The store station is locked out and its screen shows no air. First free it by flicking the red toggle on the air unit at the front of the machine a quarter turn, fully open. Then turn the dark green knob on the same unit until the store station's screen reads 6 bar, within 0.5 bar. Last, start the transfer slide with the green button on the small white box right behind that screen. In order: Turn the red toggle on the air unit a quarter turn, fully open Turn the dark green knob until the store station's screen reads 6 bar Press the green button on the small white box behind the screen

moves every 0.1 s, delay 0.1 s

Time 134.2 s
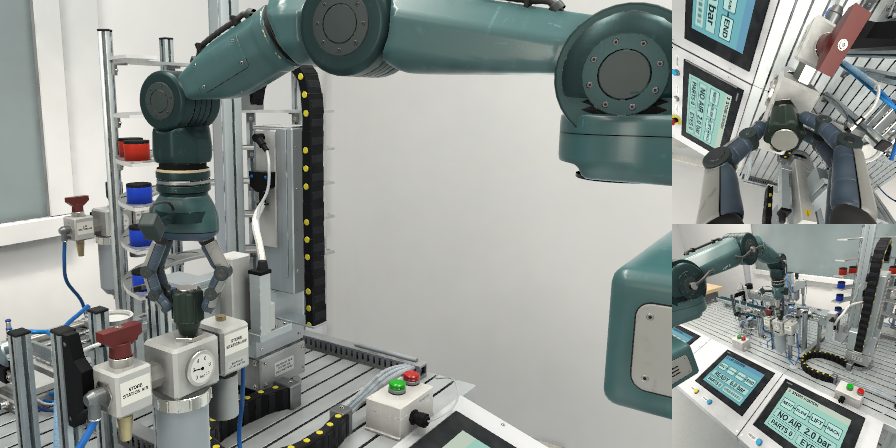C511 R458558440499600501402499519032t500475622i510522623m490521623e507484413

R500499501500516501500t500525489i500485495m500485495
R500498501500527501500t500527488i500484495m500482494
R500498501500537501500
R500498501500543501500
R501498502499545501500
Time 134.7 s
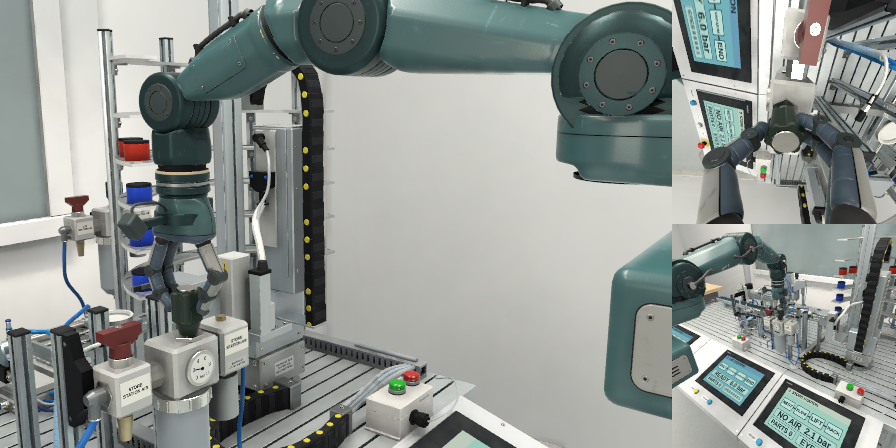C511 R458558439499600501416499554026t500478621i510518621m490519622e506484412

R501498502499546501500
R501498502500547501500
R501498501500546501500
R502498501500546501500
R502498502500546501500
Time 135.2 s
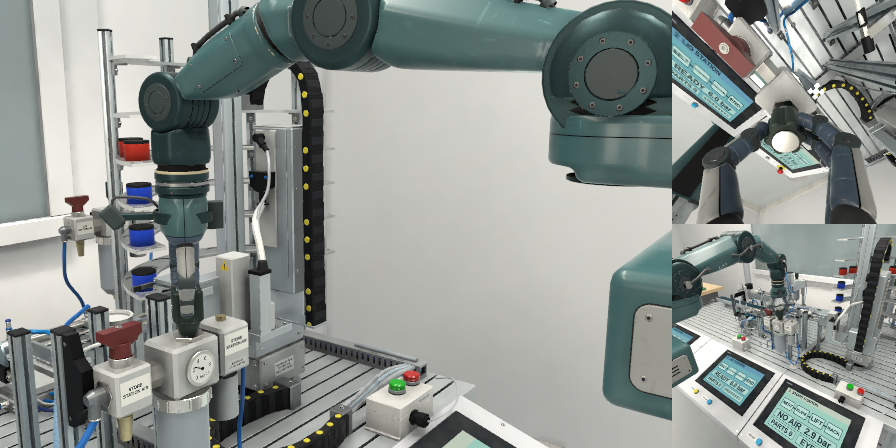C511 R457558439499600501485499599026t500478621i510518621m490519622e505483411

R502499502500545501500
R502498501499539501500
R502498501499531500500
R502499501500522500500i500485495m500481493
R503499501500514501500
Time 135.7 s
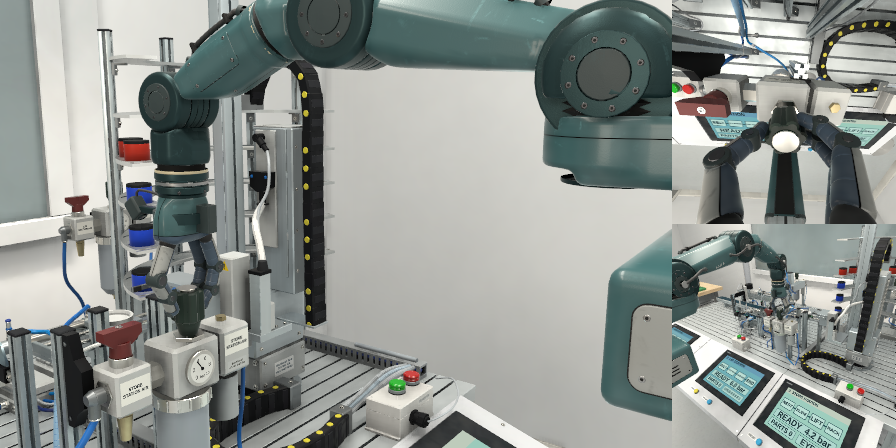C511 R457558439499600501556500583026t500478621i510518622m490519622e505483410

hold
R503499501500502500500
hold
hold
hold
